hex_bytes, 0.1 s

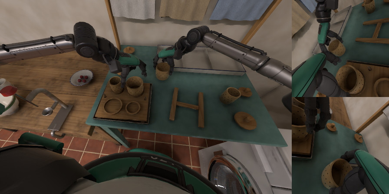R 83 379 424, 0 100 0, -81 1 59, 70, tips 16 4 125, 23 88 125, 6 89 125, -10 42 56, -22 42 51. L -59 329 311, 0 100 0, -79 0 -61, 96, tips 15 8 124, 24 -103 125, 6 -103 125, -10 -40 66, -21 -39 60. Base. Head 14 52. Camera 433, -2 83 55, 100 2 0

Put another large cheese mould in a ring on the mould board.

81F8017978008008006DA80080080080080080080080080080080080080080080078F7FA7AA8017FE7DE000800800800800800800800800800800800800800800800800800800800800
